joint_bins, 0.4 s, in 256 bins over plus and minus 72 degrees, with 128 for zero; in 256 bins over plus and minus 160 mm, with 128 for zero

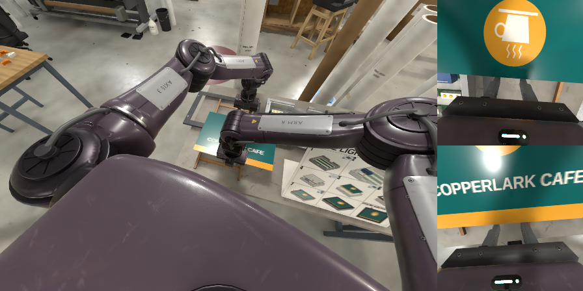R joints 93 -13 -116 89 -63 -3 -2, 358 124 970, 9 2 -100, 25 -97 0, 45. L joints 88 12 -122 41 -70 26 138, 614 192 969, -9 -3 -100, -25 97 0, 42. Torso joints 873. Base. Head 31 60. Camera 116 37 1567, 42 26 -87, 52 -85 0

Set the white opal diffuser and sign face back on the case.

128 128 128 128 128 128 128 105 128 128 128 129 128 128 128 98 128 131 127 128 128 128
